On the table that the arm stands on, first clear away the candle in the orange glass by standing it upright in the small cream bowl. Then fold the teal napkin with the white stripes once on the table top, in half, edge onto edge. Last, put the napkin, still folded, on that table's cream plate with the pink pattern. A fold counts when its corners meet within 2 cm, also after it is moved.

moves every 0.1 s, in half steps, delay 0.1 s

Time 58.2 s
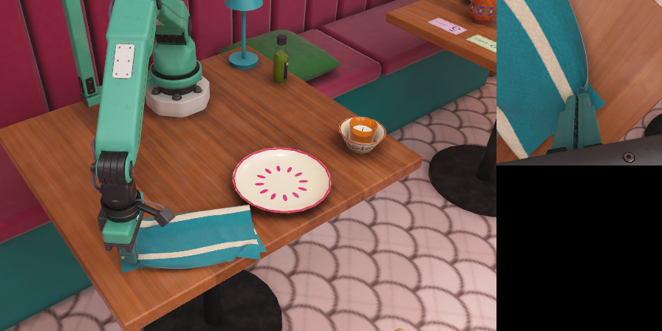C540 R445705429500600500491500400001

R497500540500486500500
R497500536502490500500
R499500524
hold
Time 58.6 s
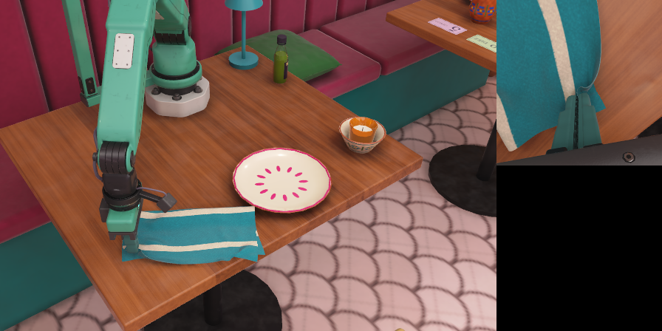C540 R445705435500600500500500400001

R499500504500498500500
hold
hold
hold
R499494496500512500500
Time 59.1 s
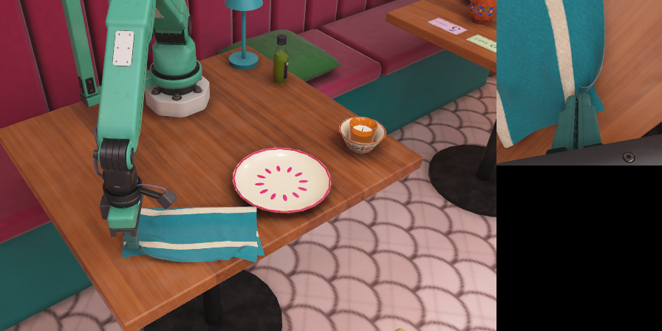C540 R445705437500600500502500400001

R499488492500524500500
R496488485500536500500
R494490483500542500500
R492498481500546500500
